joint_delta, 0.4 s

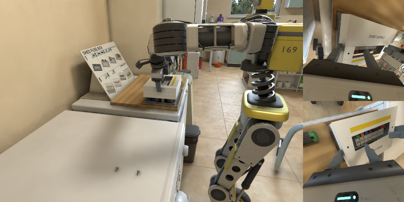R joints 76 44 -82 95 -77 71 -142, 455 -104 971, -8 48 -88, -13 87 48, 66. L joints 93 46 -105 111 -83 50 70, 424 77 971, 8 -47 -88, 14 -86 48, 66. Torso joints 460. Base. Camera 100 948 1277, 36 -85 -39, -92 -39 -1

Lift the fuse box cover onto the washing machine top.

R524501520511525523517498 L526507528509534525500498 B500500500
